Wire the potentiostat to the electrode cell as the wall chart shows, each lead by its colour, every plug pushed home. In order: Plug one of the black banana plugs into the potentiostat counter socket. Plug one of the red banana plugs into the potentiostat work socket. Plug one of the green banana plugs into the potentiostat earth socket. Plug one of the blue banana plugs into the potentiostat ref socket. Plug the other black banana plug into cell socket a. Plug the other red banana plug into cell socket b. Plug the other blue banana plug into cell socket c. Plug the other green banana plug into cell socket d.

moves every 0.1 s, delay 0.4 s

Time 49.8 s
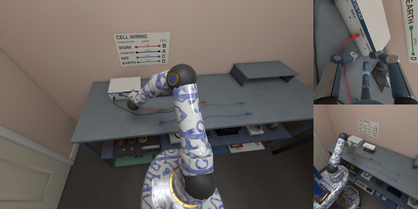C550 R460654401485558580576455547023t500480646i515509646m483511647e522557325

R537498496497471501500
R537499497498471502500
R538500498499472503500
R538502499499472504500e552543499
R540503498500472506500e543546501
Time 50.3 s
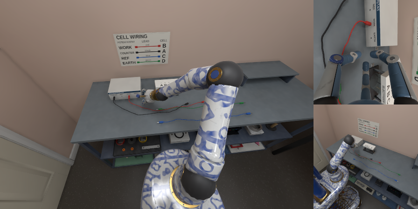C550 R480652396455568558542459581026t500479646i518510647m482511647e553554319

R541506498501472507500
R543510497501474508500
R544515497501476507500
R542523497501482506500
R537530497501488505500
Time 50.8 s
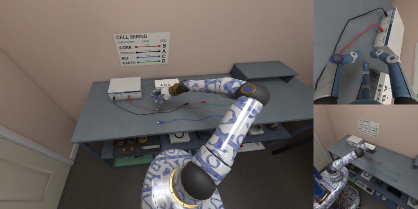C550 R498653393431568525497463593026t500479646i518510647m482511647e583574318

R524529497
R511522498
R503512499500499499500
hold
R500501500
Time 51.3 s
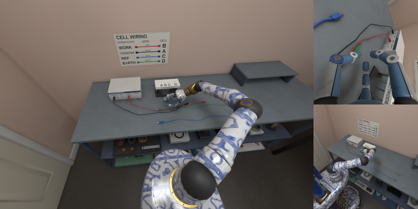C550 R522663389419558495465458584026t500479646i518510647m482511647e593596320

hold
hold
hold
R495499500500500499500
R488498499500501498500
R478499498500502494500
